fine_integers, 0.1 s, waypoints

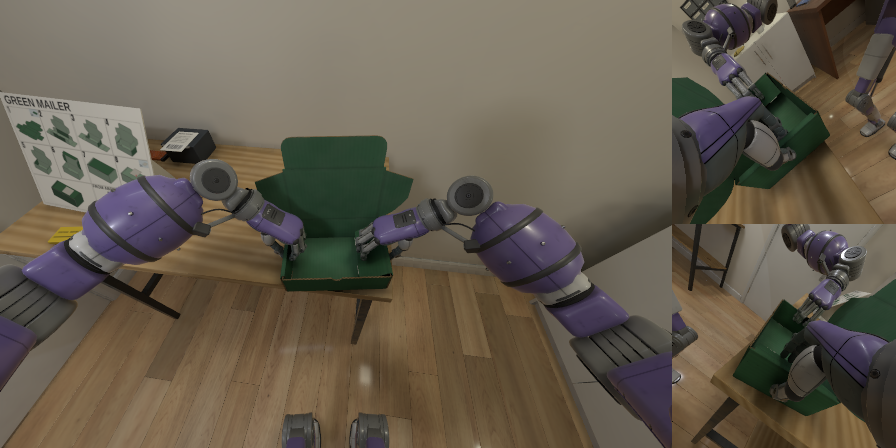R 423 -100 852, 0 17 -98, -2 98 17, 48, tips 15 19 124, 21 81 125, 4 82 126, -12 76 122. L 426 108 856, 0 0 -100, 17 99 0, 3, tips 18 -35 124, 22 -53 125, 8 -51 124, -12 -48 120. Base. Head 0 52. Camera 160 0 1307, 62 0 -79, 0 -100 0
42341,-10015,85221,-361,31274,2736,4753,1498,1886,12439,2092,8105,12549,422,8172,12572,-1246,7590,12169,42580,10824,85645,2648,31255,-59,265,1838,-3459,12374,2196,-5329,12490,833,-5119,12421,-1199,-4784,12020,0,0,0,-8,9080

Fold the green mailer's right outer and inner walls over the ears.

42541,-9815,84421,-362,31393,959,4394,1492,2155,12438,2093,7905,12549,422,7972,12572,-1246,7490,12169,42448,11071,84721,2612,31333,60,0,2136,-7575,10064,1929,-3082,11224,524,-3908,11765,-1103,-4540,11905,7,58,0,-2,9069
